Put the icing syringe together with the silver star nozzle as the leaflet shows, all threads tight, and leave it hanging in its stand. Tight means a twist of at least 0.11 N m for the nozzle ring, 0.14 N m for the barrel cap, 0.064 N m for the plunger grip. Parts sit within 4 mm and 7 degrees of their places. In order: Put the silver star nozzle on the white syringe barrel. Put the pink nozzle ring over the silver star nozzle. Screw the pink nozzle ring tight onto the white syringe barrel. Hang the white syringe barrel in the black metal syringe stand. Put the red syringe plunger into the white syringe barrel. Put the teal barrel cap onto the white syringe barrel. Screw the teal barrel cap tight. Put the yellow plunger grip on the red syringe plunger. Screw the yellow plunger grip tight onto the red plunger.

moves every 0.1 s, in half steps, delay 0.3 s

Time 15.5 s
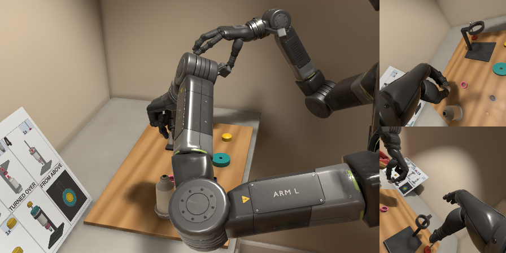C530 R517604537445581482421442480096t515488623i521606624m504606625r487607622l472604602e608640547 L490624466500600501566501425007t515466624i524446626m506442625r490459560l479460554e506609376

L492498456m500504498
L492504458
L491512460r499500499
L494524465
L496532472500502500500t500493498
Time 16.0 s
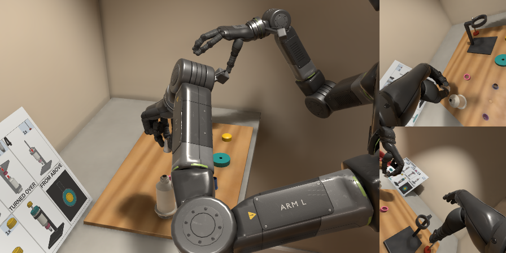C530 R517604537445581482421442480096t515488623i521606624m504606625r487607622l472604602e608640547 L487624455500600501565501424007t515466625i524446626m506442625r490459560l479460554e507610366

L497534482r500499499l500499499
L497530489
L500522494
L501514496
R502498499 L502506499
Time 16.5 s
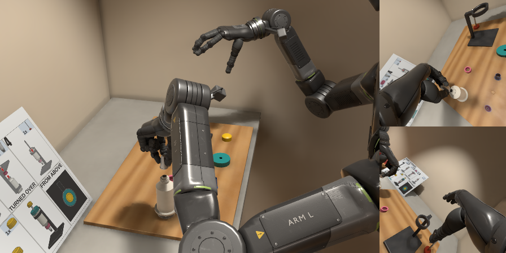C530 R517604537445581482421442480096t515488623i521606624m504606625r487607622l472604602e608640547 L486632449500600501564500424007t515465624i524446626m506442625r490458558l478459553e510614358

Lm500505498r500500499
Lt500492498
hold
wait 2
L502500499
L502502499
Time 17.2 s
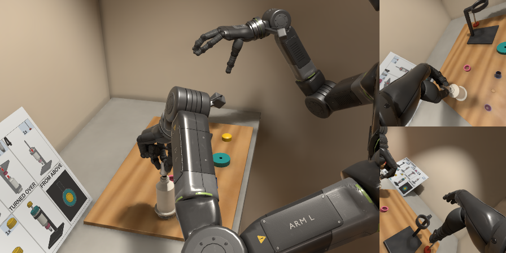C530 R517604537445581482421442480096t515488623i521606624m504606625r487607622l472604602e608640547 L486634448500600501565500424006t515465625i524446626m506442625r490458558l478459553e511615358

L500504500
L500504500502500501500
L502504501
L502502499
L502502499502500501500
hold
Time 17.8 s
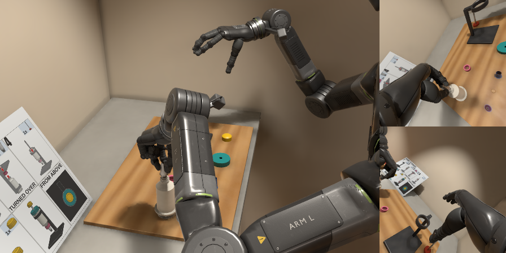C530 R517604537445581482421442480096t515488623i521606624m504606625r487607622l472604602e608640547 L486635449500600501564501424006t515465625i524446626m506442625r490458558l478459553e511616358

L502500499
hold
hold
hold
L501500498
L501502498
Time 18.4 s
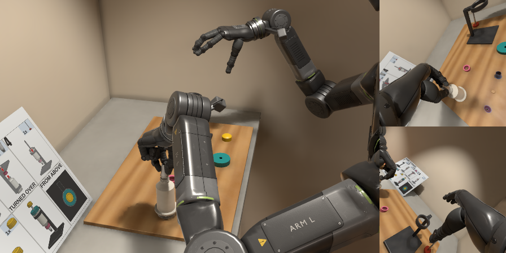C530 R517604537445581482421442480096t515488623i521606624m504606625r487607622l472604602e608640547 L486636449500600502564502424006t515465625i524446626m506442625r490458558l478459553e511617357

L501504498
hold
L502502499
L502502499
hold
L500500500
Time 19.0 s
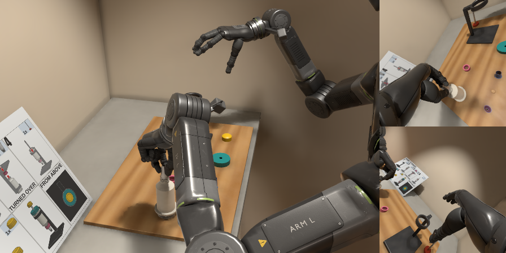C530 R517604537445581482421442480096t515488623i521606624m504606625r487607622l472604602e608640547 L486637449500600502564502424006t515465625i524446626m506442625r490458558l478459553e512617357

L500500500
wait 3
Lt500494498i499502499m500504498
Lt500498500i500501500m500501500
Lt500501500i500499500m500499500
Lt500501500i500499500m500498500
Lt500502500i500498500m500498500
Lt500502500i500497500m500497500
Lt500505500i500492500m500495500r500500501l500500501
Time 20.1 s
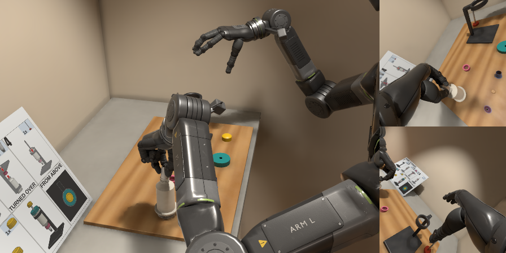C530 R517604537445581482421442480096t515488623i521606624m504606625r487607622l472604602e608640547 L486637449500600502564502424009t515467625i524445626m506441626r490458558l478459553e512618357

Lt500510500i500487500m500490500r500500503l500500502
Lt500514500i500483500m500486500r500501504l501502505
Lt500513500i500485500m500487500r500500504
Lt500508500r500500503l500501502
Lr500500502l500500502
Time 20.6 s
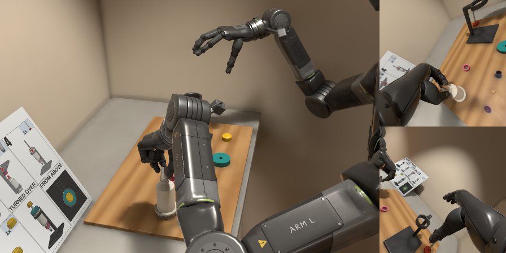C530 R517604537445581482421442480096t515488623i521606624m504606625r487607622l472604602e608640547 L486638449500600502564502424026t515474625i524434626m506433626r490458560l478459554e512618357

Lr500500502
hold
Lr500500501l501500501
Lr500501501
hold
Lr500501501
hold
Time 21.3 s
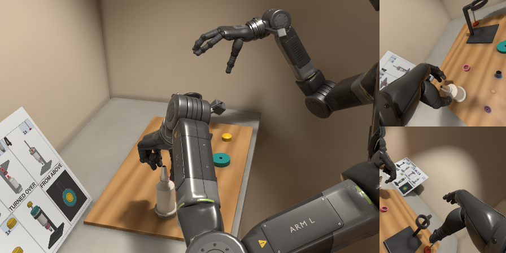C530 R517604537445581482421442480096t515488623i521606624m504606625r487607622l472604602e608640547 L486638449500600502564502424048t515485625i524422626m506422626r490460566l479461559e512618357

hold
L502488499
L502476499e493484502
L503464503499498502500
L503460505
L502454513500498500500
L500454521500496500500
L501460532500494500500
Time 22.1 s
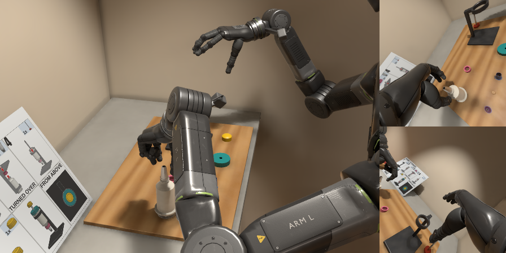C530 R517604537445581482421442480096t515488623i521606624m504606625r487607622l472604602e608640547 L486632450499600502565502424048t515485625i524422626m506422626r490460566l479461559e510614359

L503468539500492500500
L506478544500490500500
L505488545500490500500
L503496547498490499500
L503500547498490499500
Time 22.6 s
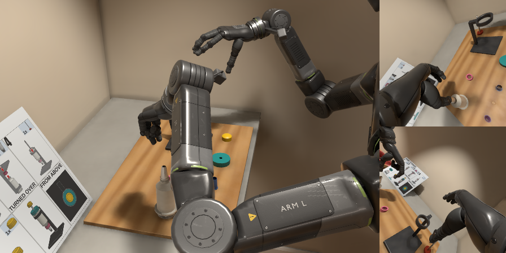C530 R517604537445581482421442480096t515488623i521606624m504606625r487607622l472604602e608640547 L486623458500600502570502428048t515485625i524422626m506422626r490460566l479461559e506609370

L503506547500490500500
L503512545500488500500
L504522541500488500500
L504528535500488500500
L505538525500490500500
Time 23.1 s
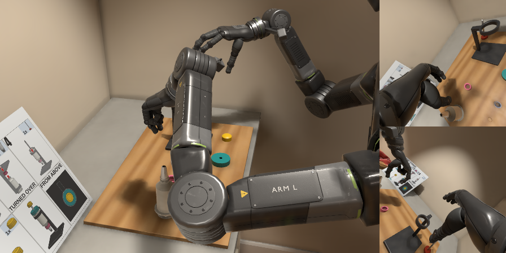C530 R517604537445581482421442480096t515488623i521606624m504606625r487607622l472604602e608640547 L487624471500600501576500435048t515485625i524422626m506422626r490460566l479461559e506608383

L506544516501494502500
L503548509501496502500e506520502
L502548507502496501500
L501548504500496500500
L503550503
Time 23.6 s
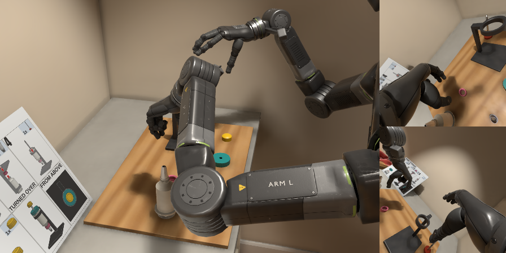C530 R517604537445581482421442480096t515488623i521606624m504606625r487607622l472604602e608640547 L488635478500600501581500441048t515485625i524422626m506422626r490460566l479461559e507613389

L504548501500498500500
L504548501
L502548499
L502548499
L501544498
